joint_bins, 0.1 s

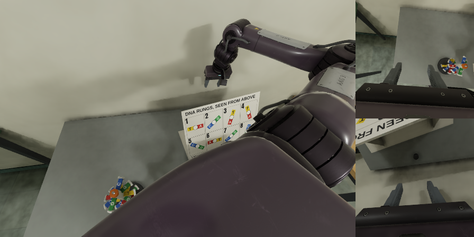R joints 11 87 -15 97 -75 -12 129, 437 -526 275, 20 -13 -97, 54 84 0, 56. L joints 112 97 -87 126 -84 12 -88, 412 357 439, 40 -22 -89, -50 -87 0, 60. Torso joints 868. Base. Head -38 56. Camera 111 -44 787, 44 -34 -83, -62 -79 0

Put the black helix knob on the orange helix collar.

155 121 102 115 123 128 127 130 128 128 128 128 128 128 128 138 128 128 128 128 128 128
